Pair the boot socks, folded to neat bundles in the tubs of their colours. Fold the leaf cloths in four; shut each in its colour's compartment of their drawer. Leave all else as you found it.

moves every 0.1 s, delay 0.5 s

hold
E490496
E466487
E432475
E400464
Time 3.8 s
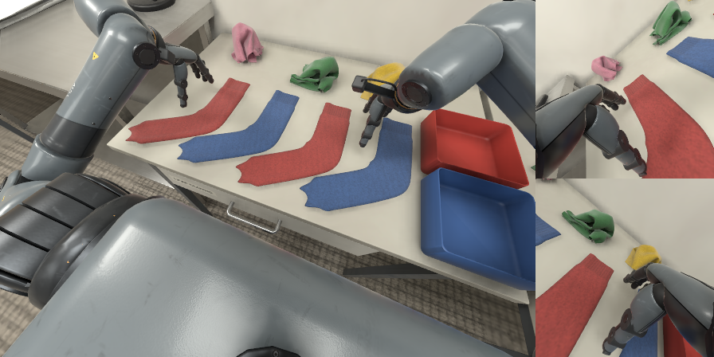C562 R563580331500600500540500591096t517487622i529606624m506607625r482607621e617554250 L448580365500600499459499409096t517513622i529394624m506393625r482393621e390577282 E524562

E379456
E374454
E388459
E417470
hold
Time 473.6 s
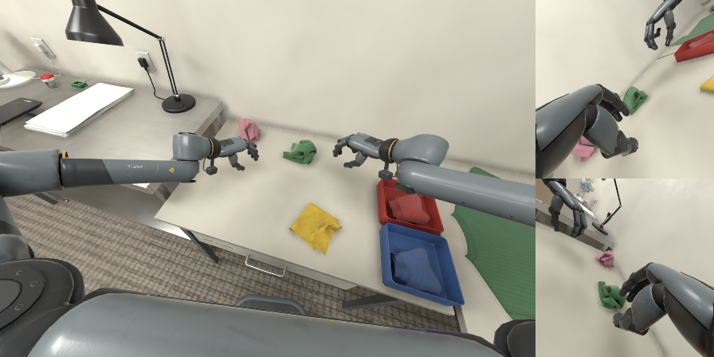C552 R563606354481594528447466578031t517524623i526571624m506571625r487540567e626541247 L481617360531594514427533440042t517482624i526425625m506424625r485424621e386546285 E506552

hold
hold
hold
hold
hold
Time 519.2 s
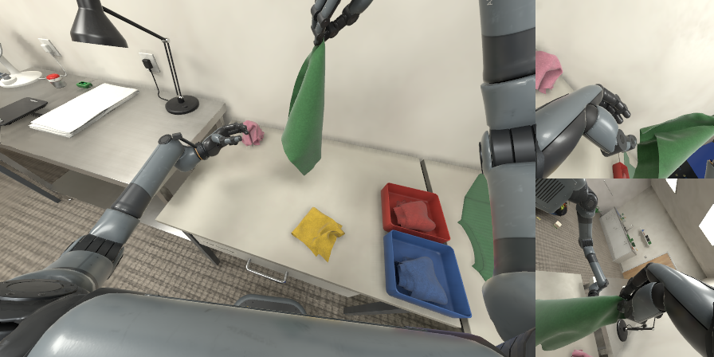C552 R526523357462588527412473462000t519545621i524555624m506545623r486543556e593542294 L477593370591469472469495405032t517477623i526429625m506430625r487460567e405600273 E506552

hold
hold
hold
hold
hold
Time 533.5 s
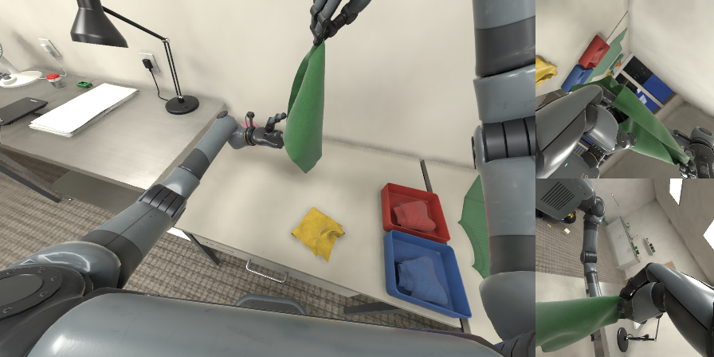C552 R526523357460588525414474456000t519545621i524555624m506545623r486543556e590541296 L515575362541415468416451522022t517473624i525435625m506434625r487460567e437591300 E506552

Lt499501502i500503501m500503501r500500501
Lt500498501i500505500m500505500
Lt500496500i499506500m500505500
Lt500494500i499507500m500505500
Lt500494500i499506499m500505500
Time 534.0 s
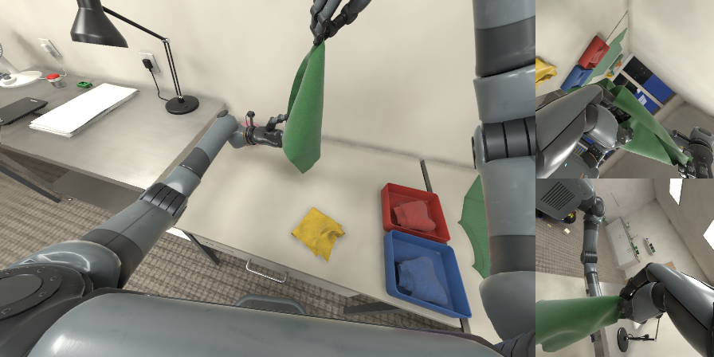C552 R526523357460588525414474456000t519545621i524555624m506545623r486543556e590541296 L515575362541415468416451522007t517464623i524442624m506440624r487460566e437591300 E506552

Lt500493500m500505500
Lt500496499i500504499m500506499
Lt502479493i499510496m500509495r500500499
Lt505465485i499517493m500515491r500500497
Lt507456477i498523489m500519488
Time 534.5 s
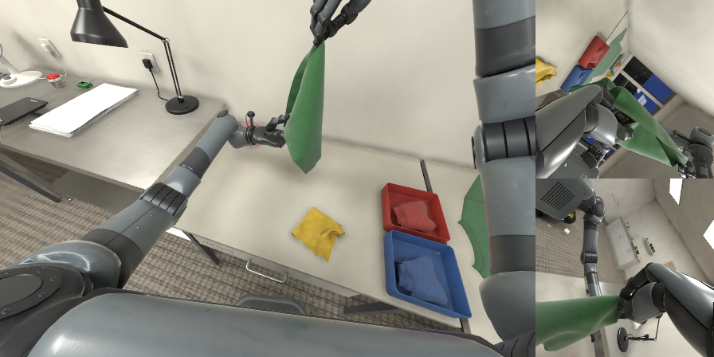C552 R526523357460588525414474456000t519545621i524555624m506545623r486543556e590541296 L515575362541415468416451522000t517463625i524447626m506446625r487460567e437591300 E506552

Lm500518489r500500497
Lr500500497
Lr500500497
Lr500500497
Lr500500497
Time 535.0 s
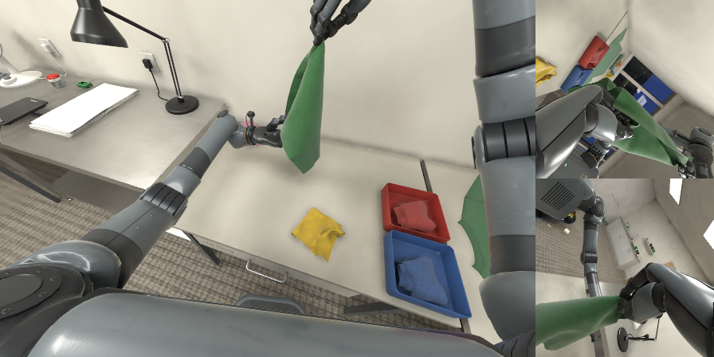C552 R526523357460588525414474456000t519545621i524555624m506545623r486543556e590541296 L515575362541415468416451522000t516463625i524448625m506450625r487460565e437591300 E506552

hold
Lr500499498
Lr500499498
hold
Lr500499499
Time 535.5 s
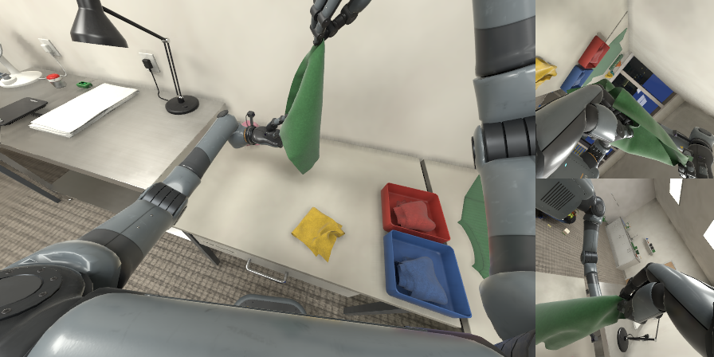C552 R526523357460588525414474456000t519545621i524555624m506545623r486543556e590541296 L515575362541415468416451522000t516463625i524448625m506450625r487460560e437591300 E506552

hold
Lr500499499
R500502499500502500500 L497500501501500500500
R501504498499506500500 L494500503503498499500
R502507498497511500500e515506491 L489501504505497498500
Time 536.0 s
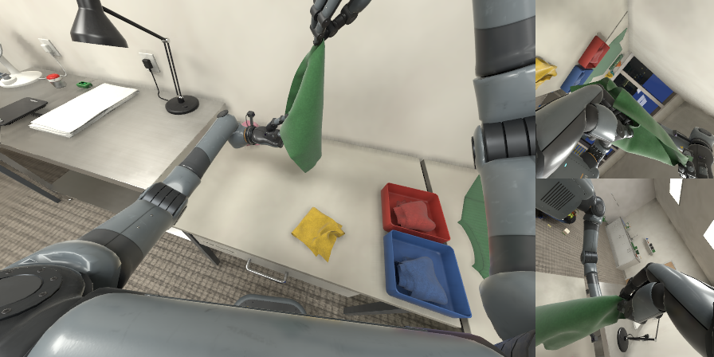C552 R526523357460588525414474456000t519545621i524555624m506545623r486543556e590541296 L515575362541415468416451522000t516463625i524448625m506450625r487458557e437591300 E506552

R502509497496515499500 L486502504506496497500
R502511496496517499500 L484501505507495497500
R501511496496517500500 L483500505508494497500
R501511497496517500500 L484500505508495497500
R501512498496517499500 L484501504507495497500
R501512498496517499500 L484500504507495497500
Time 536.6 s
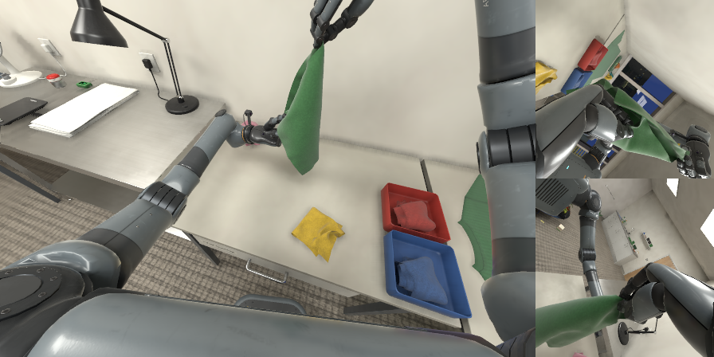C552 R526524357462589527411473464000t519545621i524555624m506545623r486543556e594542294 L512575363541416465414451518000t516463625i524448625m506450625r486457556e437590301 E506552

R500512497496517500500 L484500504507495497500
R500511497496517500500 L485499504509494497500
R500513497496518501500 L486499504510492498500
R499513497497518502500e513500485 L486499503511491499500
R499513497497517503500e512499486 L485498502512491499500e488500495
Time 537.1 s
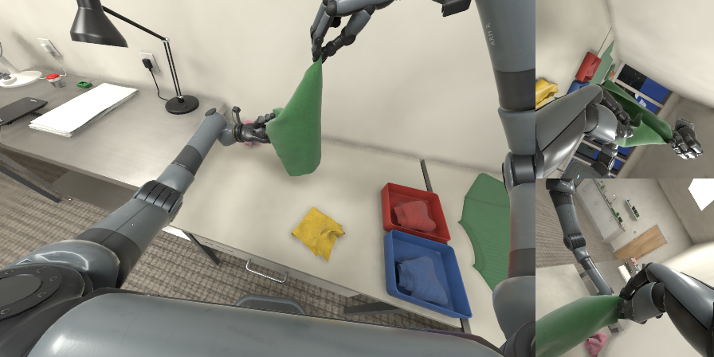C552 R527531355473591530404473496000t519545621i524555624m506545623r486543556e603546287 L504576366540419457411455503000t516463625i524448625m506450625r486457556e435589301 E506552

R499513497496517503500 L485498501512490499500
R500514497496517503500t503529484 L485499502511490499500
R499513498497517503500 L485496502512490499500
R499514498497517503500 L486498501512490500500
R500513497496516502500i498481492 L488497500511491500500
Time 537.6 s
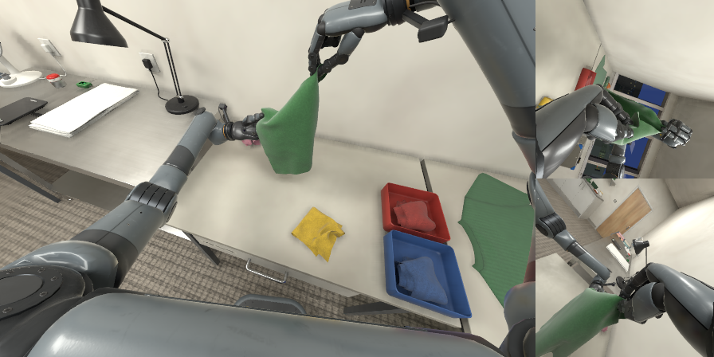C552 R528538354482593531409473530000t519545621i524556624m506545623r486543556e610548280 L496577368543425449410459483000t516463625i524448625m506451625r486457556e431589300 E506552

R499512498497515502500 L489497500510492499500
R499509499498512502500 L491498501508494499500
R499507499498509501500 L493499501506495499500
R500504499499505501500
L499499499501499500500
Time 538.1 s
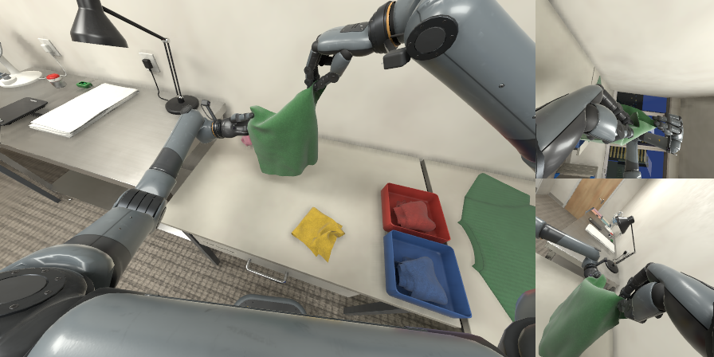C552 R527545353486595530424471559000t519546621i524556625m506545623r486543556e614548274 L488575369552437442415467459000t516463625i524448625m506451624r486457556e425591296 E506552

R500500500500501500500
R500500500
hold
hold
hold
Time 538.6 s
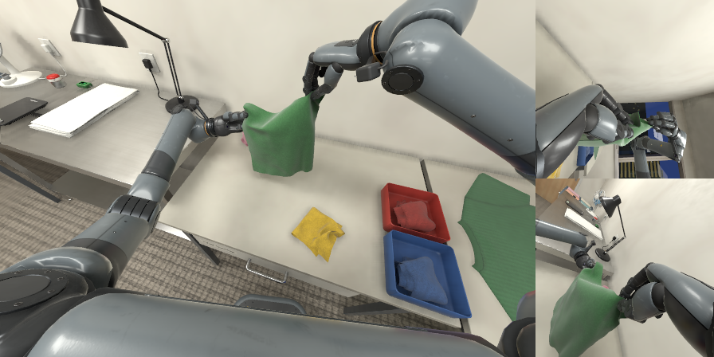C552 R527550352489595528438472573000t519546621i524557625m506545623r486543556e615549273 L484575369558444441420474446000t516463625i524448625m506451624r486457556e422593294 E506552

hold
hold
hold
hold
hold
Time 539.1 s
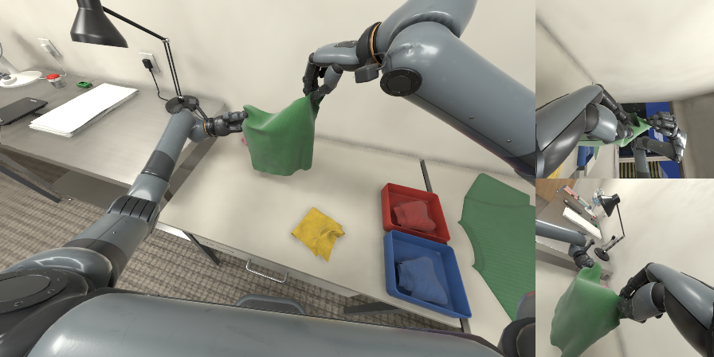C552 R527550352489595528439472574000t519546621i524557625m506545623r486543556e614549273 L484575369558444441420474446000t516463625i524448625m506451624r486457556e422593294 E506552

hold
hold
hold
hold
hold
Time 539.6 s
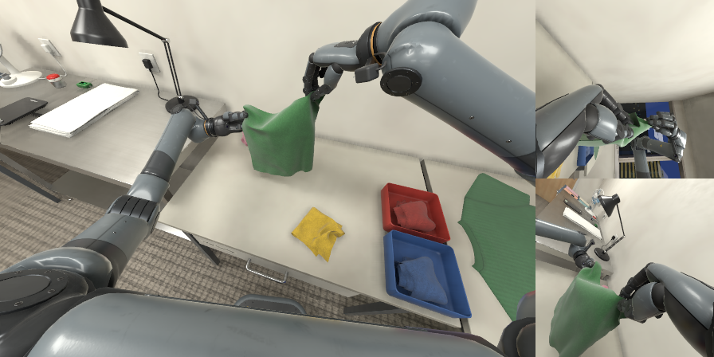C552 R527550352489595528439472574000t519546621i524557625m506545623r486543556e614549273 L484575369558444441420474446000t516463625i524448625m506451624r486457556e422593294 E506552

hold
hold
hold
hold
hold
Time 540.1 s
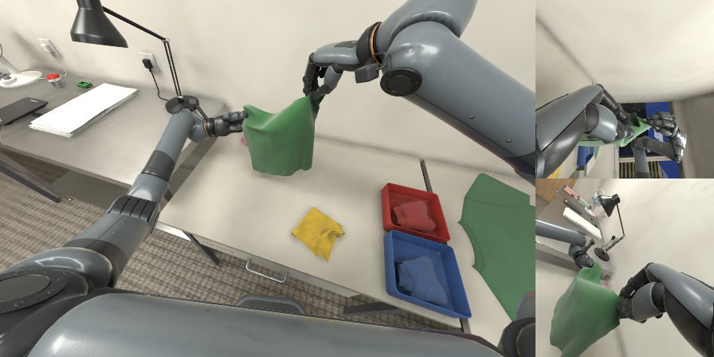C552 R527550352489595528439472574000t519546621i524557625m506545623r486543556e614549273 L484575369558444441420474446000t516463625i524448625m506451624r486457556e422593294 E506552

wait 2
R500502499499502501500 L498499500504498501500
R499505498499505502500 L496499500508496503500
R498508498499507502500 L494499500511495505500
R498510497500509502500 L494499499513494506500
R499511497499510503500 L493498499515494507500
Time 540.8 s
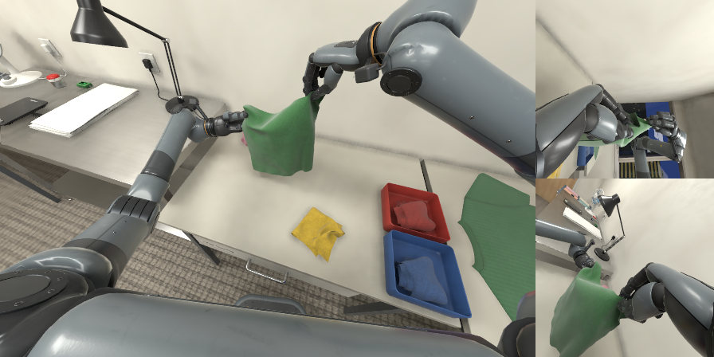C552 R527550352489595528439472574000t519546621i524557625m506545623r486543556e614549273 L484575369558444441420474446000t516463625i524448625m506451624r486457556e422593294 E506552

R499511497499510503500 L493498499515494507500
R498510498499509503500 L494498499515493507500
R498510498499509503500 L494498499515493506500
R498510498500510503500 L494498499515494506500e488498494
R498510498500510503500 L494499499515494507500
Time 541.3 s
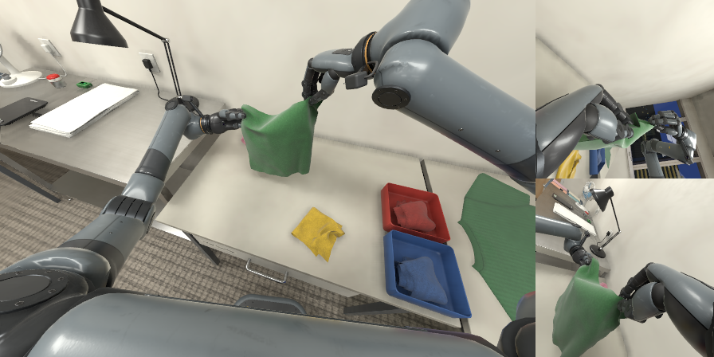C552 R527553351489595528447471580000t519546621i524557625m506545623r486543556e615551273 L482575369566458437426478437000t516463625i524448625m506451624r486457556e419592293 E506552

R499510498499510503500i498480491 L495499498515493507500
R499509498499510504500 L495498498515493506500
R498509497499509504500 L495498498515494506500
R499510497499509503500 L495498498515494507500
R499509498500510503500 L496499497514493508500
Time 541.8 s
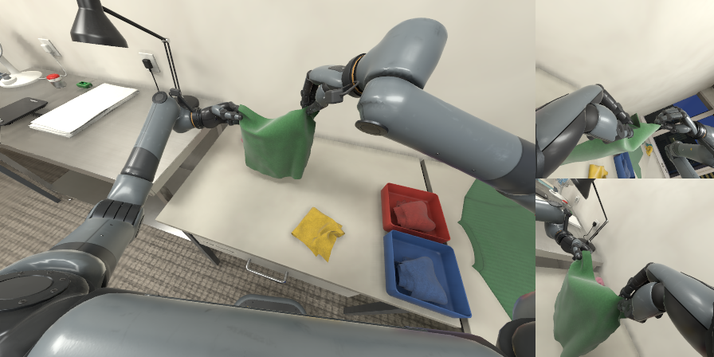C552 R526559350489595528464469588000t519546621i524557625m506544623r486543556e614554273 L479575368577485438436489424000t516462625i524448625m506451624r486457556e413591291 E506552

R499509498500509503500 L496499497513494509500
R499509498500508503500 L496499497513494510500
R499510498500508504500 L497499498512494511500
R499510498500508504500 L497499498511494512500
R499509498500508504500e496506502 L498499497512494512500
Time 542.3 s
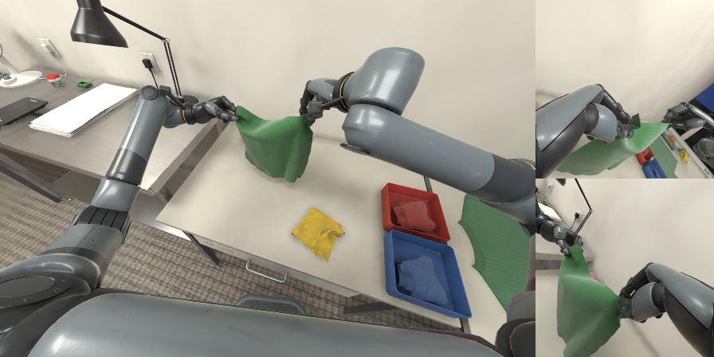C552 R525564349487595529483469594000t519546621i524557625m506544623r486543556e612559274 L476575368584512447446505416000t516462625i524448625m506451624r486457556e408592286 E506552

R499509497500508504500e496504502 L498500497512494512500
R499509497500508504500 L498500497512494512500
R499509498500508503500 L498500497511494512500
R500508498501508503500 L498501497511494511500
R500508498501508503500 L498500497511495510500
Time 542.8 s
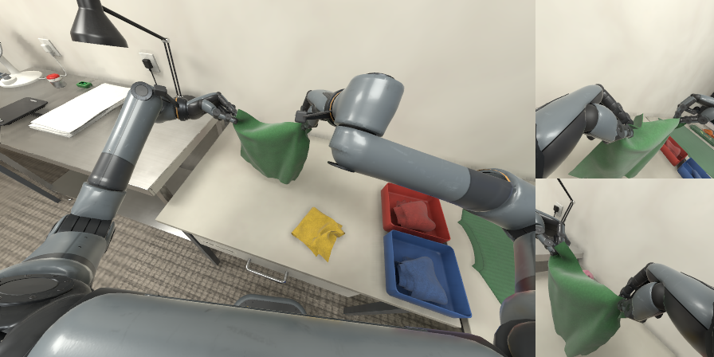C552 R524569348486594531500469595000t519546621i524557625m506544623r486543556e610563275 L474575367584539463454515412000t516462625i524448625m506451624r486457556e401590281 E506552

R499507498500507503500 L499500497509496509500
R500505499500505502500 L500500498507497507500
R500504500500503502500 L500501498505497505500
R500502500500502501500 L500501499503498503500
L500500500
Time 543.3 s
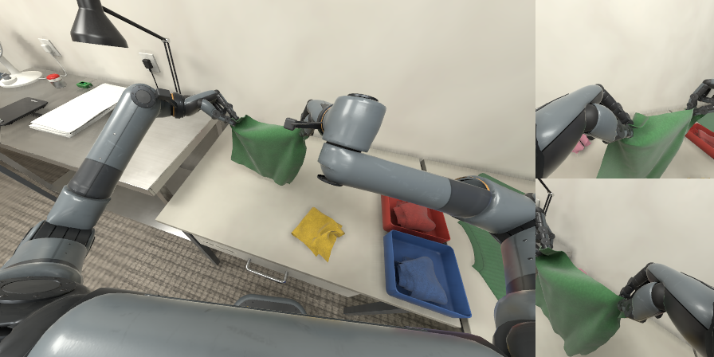C552 R524574347484593534516469594000t519546621i524557625m506544623r486543556e609567276 L473577367576563483460525412000t516462625i524448625m506451624r486457556e395588276 E506552

hold
R500500500
hold
hold
hold
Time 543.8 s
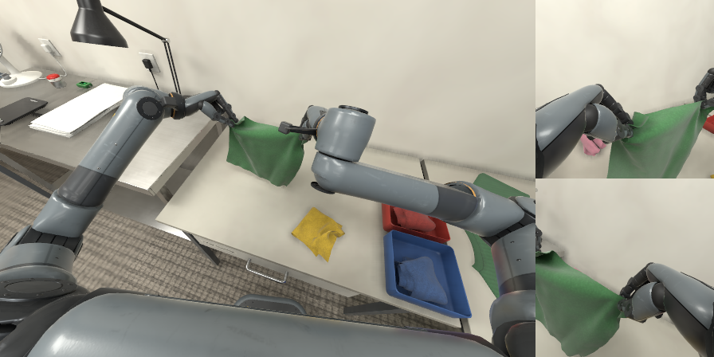C552 R524577346483592535525469592000t519546621i524557625m506544623r486543556e607570277 L472577366568573495462531413000t516462625i524448625m506451624r486457556e392586273 E506552

hold
hold
hold
R506500499 L504503497499501497500
R513500498500499500500 L509506495499501494500e502507495
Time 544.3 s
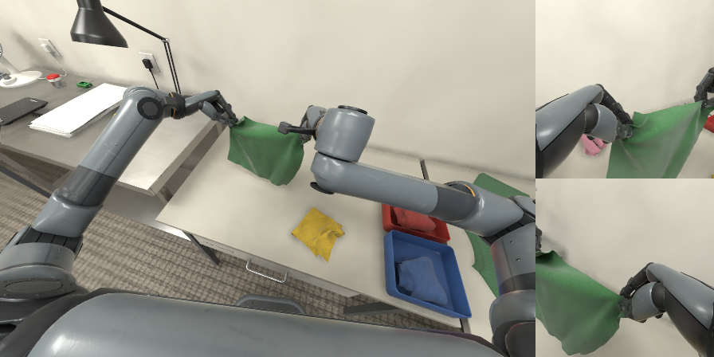C552 R524577346484592536525469592000t519546621i524557625m506544623r486543556e607570277 L472577366568573495462531413000t516462625i524448625m506451624r486457556e392586273 E506552

R520500497500498499500 L514509493498501490500
R525500496500498499500 L517511491497501488500
R526500496500498499500e522489473 L518512491497501487500
R526500496499497499500 L519512491497501487500
R526500497500497499500 L519513491496501487500
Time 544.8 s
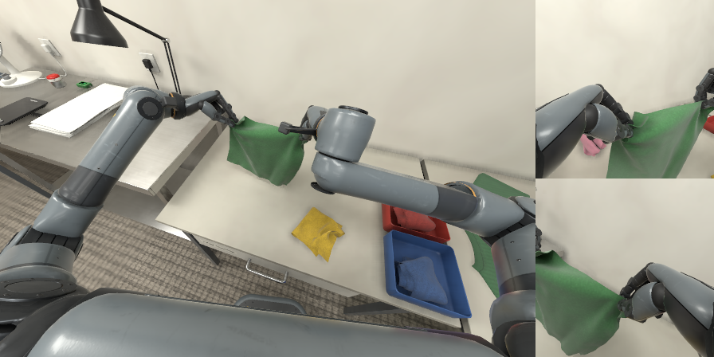C552 R525577346484592536525469592000t519546621i524557625m506544623r486543556e608569276 L473578366569572495462531413000t516462625i524448625m506451624r486457556e392587273 E506552

R526500497500498499500 L518513492497501488500
R524500496500498499500 L516512492497501489500
R521500496500498499500e508496477 L514509493497501490500
R516500498500499499500e504506483 L511508494498501492500
R512501499e501508489 L508506496499500494500
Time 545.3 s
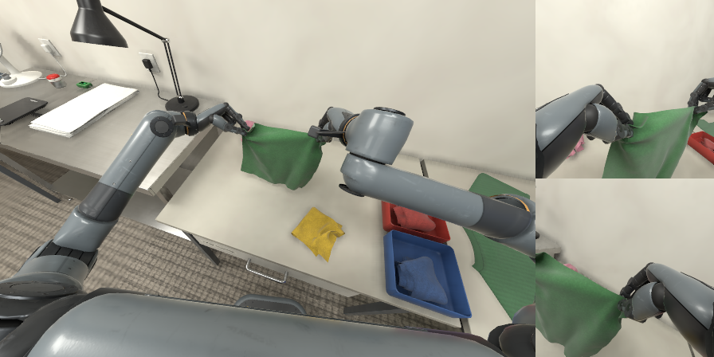C552 R537577345484593534521469593000t519546621i524557625m506544623r486543556e618565263 L482583361583555490467534412000t516462625i524448625m506451624r486457556e397595268 E506552

R507500500500500499500e500504495 L504503498
Re500503498 L501501500500500499500
R500499500500500500500
hold
hold
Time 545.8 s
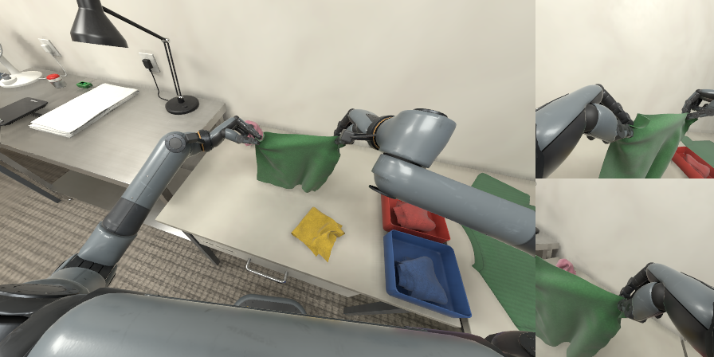C552 R549577343484593534516469594000t519546621i524557625m506544623r486543556e623562250 L491588357592537486472535411000t516462625i524448625m506451624r486457556e404604264 E506552

hold
hold
hold
hold
hold
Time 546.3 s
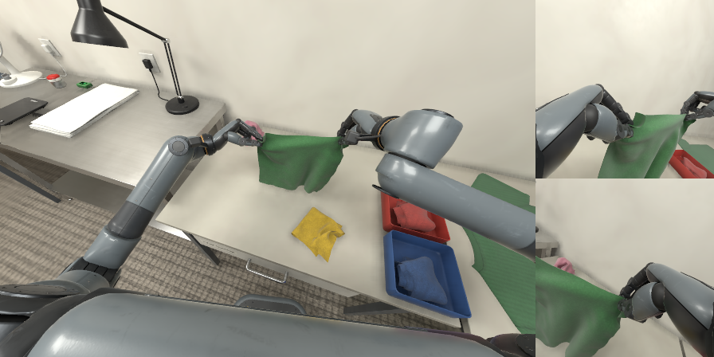C552 R550577343484593533516469594000t519546621i524557625m506544623r486543556e623564249 L492589357593534485473536411000t516462625i524449625m506451624r486457556e405605263 E506552

hold
hold
hold
hold
R500500500500501498500 L499500500500501498500
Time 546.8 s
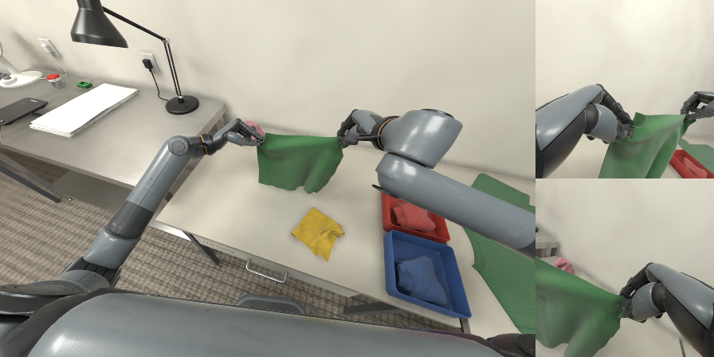C552 R550577343485593533516469594000t519546621i524557625m506544623r486543556e623564249 L492589357593534485473536411000t516462625i524449625m506451624r486457556e405605263 E506552

R499500500499502495500 L499501500500501496500
R499501500499502493500 L499502500499501495500
R499501500499503492500 L499502500499502494500
R499501500498503491500 L499501500500503493500
R498501500498503491500 L499501500500502492500
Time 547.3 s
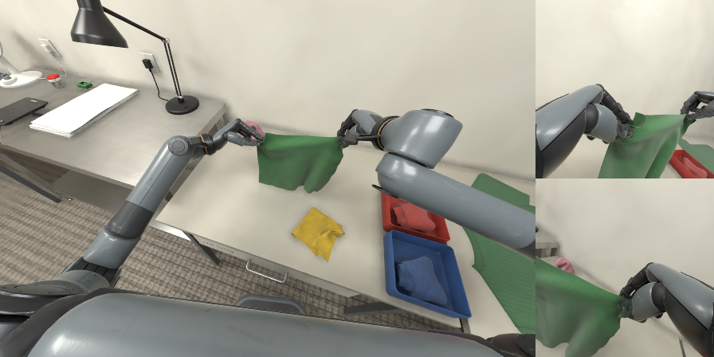C552 R550577343485593533516469594000t519546621i524557625m506544623r486543556e623564249 L492589357593534485473536411000t516462625i524449625m506451624r486457556e405605263 E506552

R498502501498503491500 L500502500500502492500
R498501500498503490500 L500502500500502493500
R499501500499503491500 L500501500500502494500
R499501500499502493500 L500501500499502494500
R499501500499502494500 L500501500499502495500
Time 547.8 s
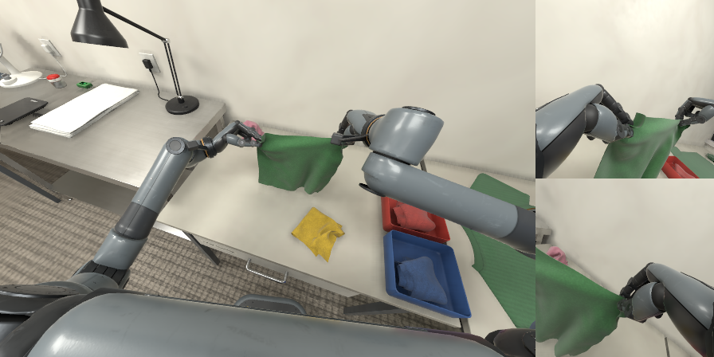C552 R550578343500595532516469594000t519546621i524557625m506544623r486543556e621564256 L492589357596523482474538411000t516462625i524449625m506451624r486457556e409608262 E506552

R499501500499501495500 L500500500500501497500
hold
R500500500
hold
hold
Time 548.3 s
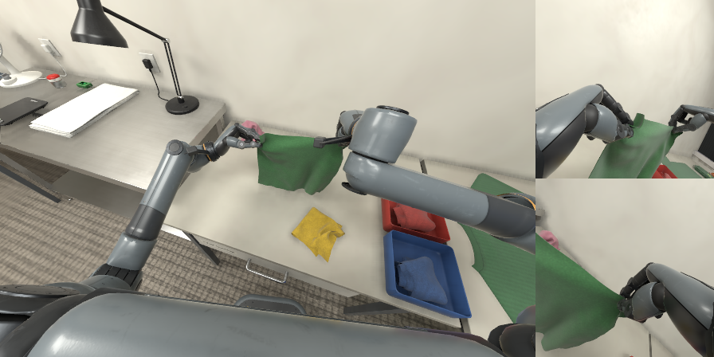C552 R550579343516594529516469594000t519546621i524557625m506544623r486543556e617564264 L492590357597511478476540412000t516462625i524449625m506451624r486457556e415611261 E506552

hold
hold
hold
hold
hold
